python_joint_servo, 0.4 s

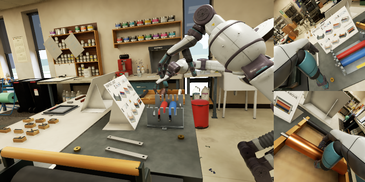R joints 132 50 -92 108 62 -73 63, 809 -178 45, 0 0 -100, 100 -1 0, 48, tips 22 24 153, 29 92 154, 5 93 154. L joints 111 70 -30 111 79 -105 30, 641 449 298, 0 0 -100, -100 0 0, 119, tips 21 14 152, 30 -130 154, 6 -130 154. Torso joints 280. Base. Camera 615 1222 401, 28 -93 -22, -96 -27 -8
right.servo_j([2.305, 0.876, -1.599, 1.893, 1.086, -1.276, 1.102])
right.gripper.move(0.048)
right.move_thumb(0.022, 0.024, 0.153)
right.move_index(0.029, 0.092, 0.154)
right.move_middle(0.005, 0.093, 0.154)
left.servo_j([1.941, 1.229, -0.518, 1.932, 1.376, -1.825, 0.530])
left.gripper.move(0.119)
left.move_thumb(0.021, 0.014, 0.152)
left.move_index(0.030, -0.130, 0.154)
left.move_middle(0.006, -0.130, 0.154)
torso.move(0.280)
base.move(0.000, 0.000, 0.000)

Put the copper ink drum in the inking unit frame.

right.servo_j([2.320, 0.873, -1.584, 1.895, 1.104, -1.297, 1.095])
right.gripper.move(0.030)
right.move_thumb(0.025, 0.059, 0.144)
right.move_index(0.030, 0.069, 0.149)
right.move_middle(0.006, 0.080, 0.151)
left.servo_j([1.940, 1.232, -0.516, 1.935, 1.379, -1.824, 0.530])
